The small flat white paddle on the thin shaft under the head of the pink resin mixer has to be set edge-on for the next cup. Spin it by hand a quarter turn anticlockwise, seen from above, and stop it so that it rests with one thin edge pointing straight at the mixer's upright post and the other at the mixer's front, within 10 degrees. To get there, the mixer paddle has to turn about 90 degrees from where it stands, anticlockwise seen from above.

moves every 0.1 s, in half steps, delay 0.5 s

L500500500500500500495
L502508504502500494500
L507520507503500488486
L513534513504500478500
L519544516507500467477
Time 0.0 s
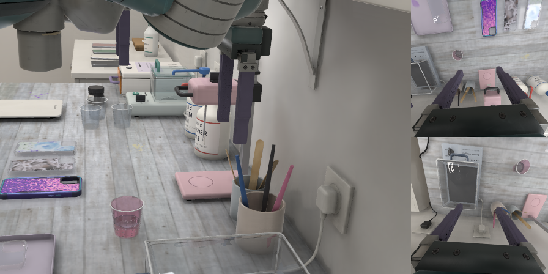C520 R513560418500600500478500598080e499509365 L465552488500600500479500598080e412498505

L520552520509500463500
L522552522509500461468
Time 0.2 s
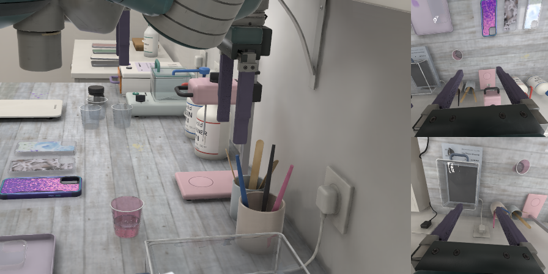C520 R513560418500600500478500598080e499509365 L465552488501600501479500598080e411499504

L524552524509498461500
L524550522511498461460
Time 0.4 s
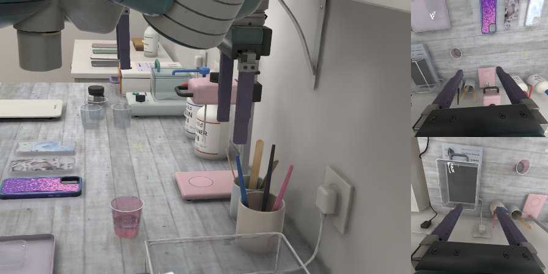C520 R513560418500600500478500598080e499509365 L467557490511599502479500598080e408505502

L524550522511500461500
L526548522509500461469
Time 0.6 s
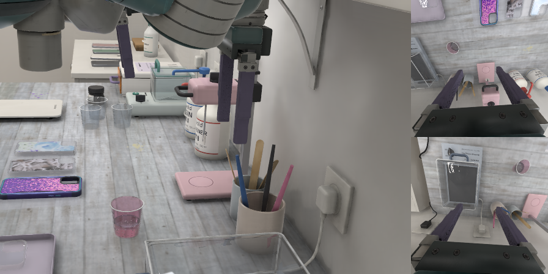C520 R513560418500600500478500598080e499509365 L469562492524597505479500598080e402513498

L528546520509500461500
L530546520509498461484
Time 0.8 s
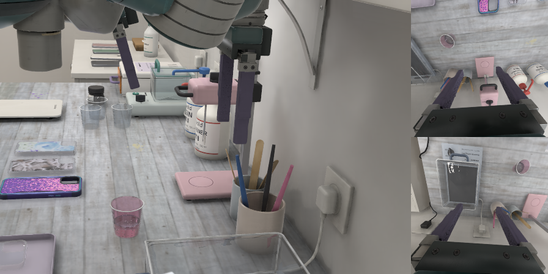C520 R513560418500600500478500598080e499509365 L471566494534594507479501598069e395519491

L532544519509498461500
L536542519509500461500
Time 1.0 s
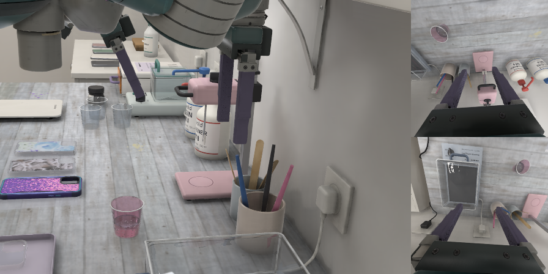C520 R513560418500600500478500598080e499509365 L473571496546588510478500598051e390523484

L540538519509500461500
L542534519509500461500
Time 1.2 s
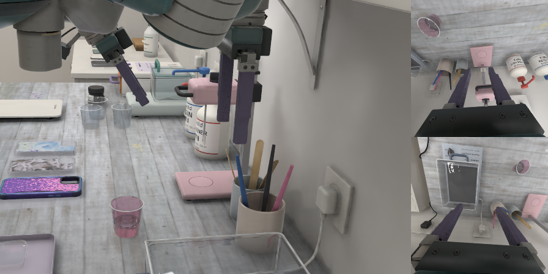C520 R513560418500600500478500598080e499509365 L477577498560579513478500598029e387526478

L544530518509498463500
L544526518509498465500
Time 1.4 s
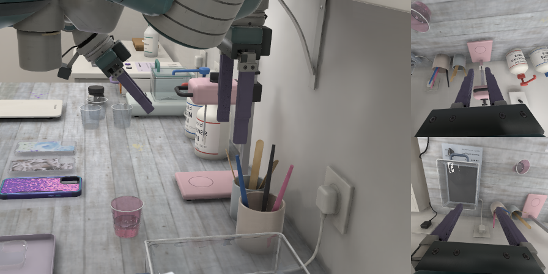C520 R513560418500600500478500598080e499509365 L479581500568572515478500598026e386529474

L538518517508498471500
L529510516506498477500
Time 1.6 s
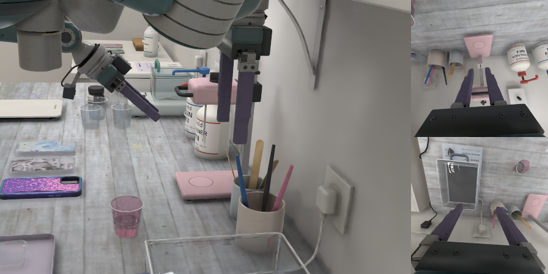C520 R513560418500600500478500598080e499509365 L483585502577562517478500598026e387531473

L519504508503500486500
hold
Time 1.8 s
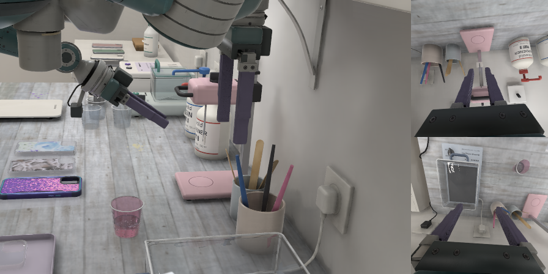C520 R513560418500600500478500598080e499509365 L489589504586548520478500597026e391532476

L502500502
hold
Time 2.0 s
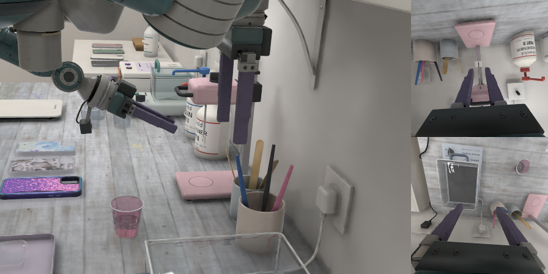C520 R513560418500600500478500598080e499509365 L492590505590539521477500597026e396532480

hold
L516508503
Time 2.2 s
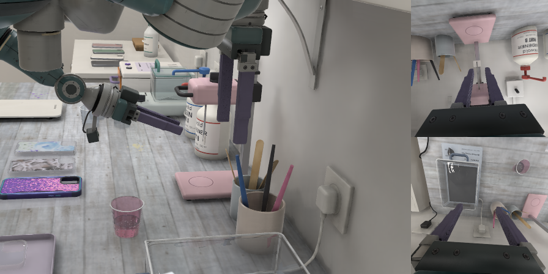C520 R513560418500600500478500598080e499509365 L494591506591534521477500597026e399532482

L533514505
L543518507
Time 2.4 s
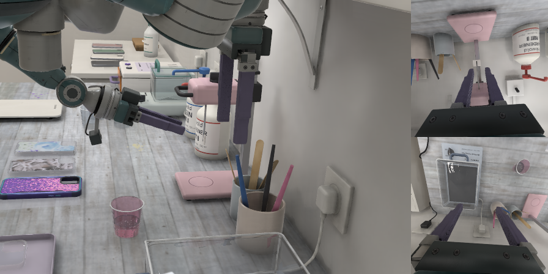C520 R513560418500600500478500598080e499509365 L494591506591534521477500597026e400532482

L541518509
L537516509
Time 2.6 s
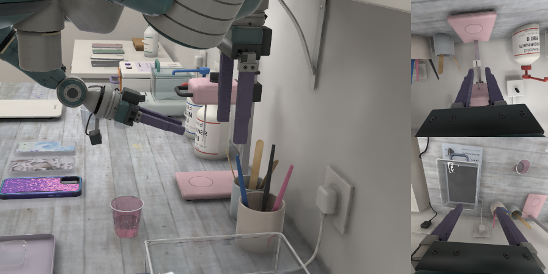C520 R513560418500600500478500598080e499509365 L494591506591535521477500597026e400532482

L533512507
L527512506
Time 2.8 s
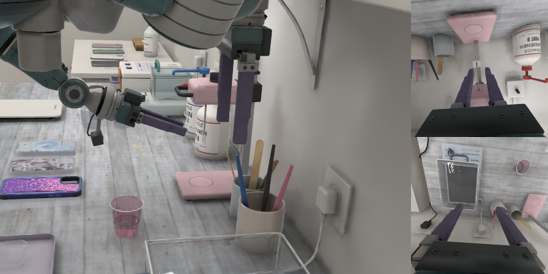C520 R513560418500600500478500598080e499509365 L497592507591534521477500597026e403534483

L523510506500500500496
L520506500
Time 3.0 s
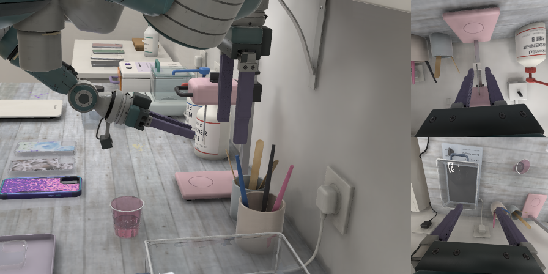C520 R513560418500600500478500598080e499509365 L502594508592534521477500597026e408536483

L515504493
L507504491500500502506
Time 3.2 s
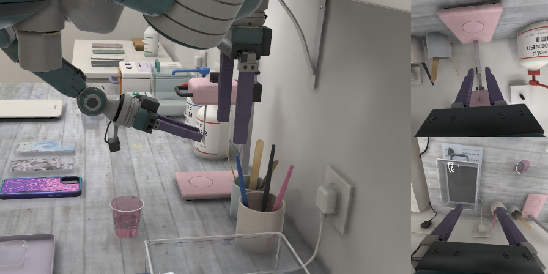C520 R513560418500600500478500598080e499509365 L506596508591534521477500597026e412537483

hold
hold
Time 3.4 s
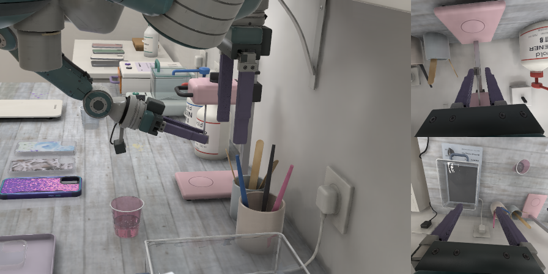C520 R513560418500600500478500598080e499509365 L508596509592534521478500597026e415537483

L500500500500500500484
hold
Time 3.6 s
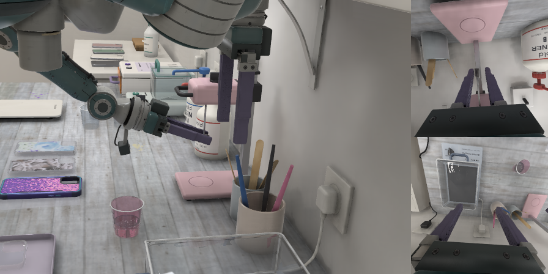C520 R513560418500600500478500598080e499509365 L509597508592534521478500597023e416538482

hold
hold
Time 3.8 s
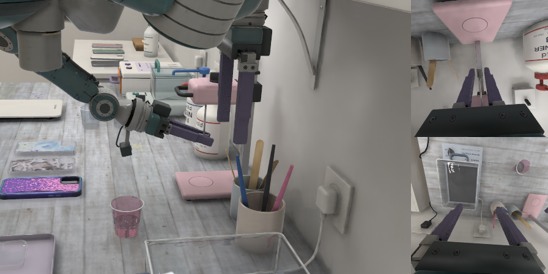C520 R513560418500600500478500598080e499509365 L509597508591535521478500597022e416538482

L500500500500500500497
hold
